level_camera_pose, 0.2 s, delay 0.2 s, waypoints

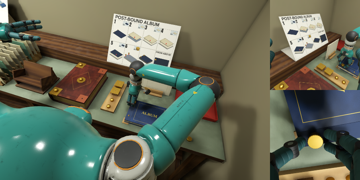R 40 632 516, 0 100 -1, -41 -1 -91, 27, tips 0 -23 145, 12 22 146, -12 22 146. L -396 292 597, 92 7 39, 39 -3 -92, 126, tips 0 75 145, 12 -74 147, -12 -74 147. Base. Camera 676, 5 72 69, 100 -7 0
R510658379500600499459499409027t500500500i500500500m500500500 L401573399592507539539497408126t500500500i500500500m500500500 B500500500

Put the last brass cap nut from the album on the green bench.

R510658379500600499403500475017t500504500i500494500m500493500
